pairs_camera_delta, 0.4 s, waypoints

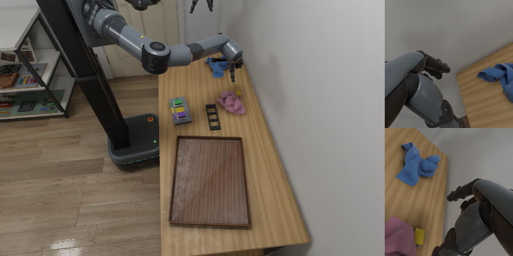R 221 -294 1152, 21 59 78, 24 -81 54, 71, tips 17 -13 122, 29 105 124, 6 44 75, -13 40 66. L 52 -694 1292, 1 59 81, -97 21 -14, 96, tips 17 13 122, 29 -106 123, 6 -107 125, -18 -107 121. Base. Camera 953, -1 -59 -81

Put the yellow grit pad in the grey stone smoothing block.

R: position x=+52 y=-20 z=-3 rotation rx=+0.9 ry=-4.4 rz=-11.1 grip=-1 thumb thumb_x=+0 thumb_y=+0 thumb_z=+0 index index_x=+0 index_y=+0 index_z=+0 middle middle_x=+0 middle_y=+0 middle_z=+0 ring ring_x=+0 ring_y=+0 ring_z=-1 | L: position x=+0 y=+0 z=+0 | base forward=+0 left=+0 turn_left=+0.0
